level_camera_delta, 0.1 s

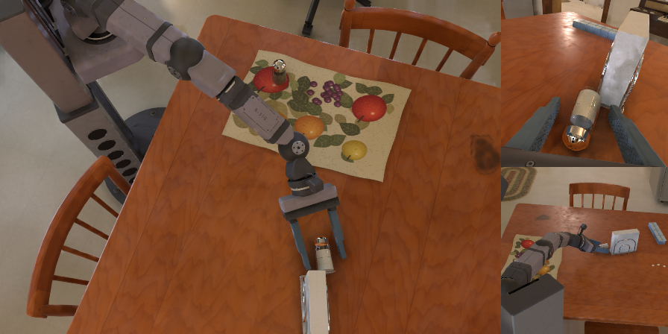R 117 1145 185, 25 49 -84, -96 0 -29, 76. Camera 1166, -5 94 34, 100 5 0

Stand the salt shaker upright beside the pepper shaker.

R500502500500500500500
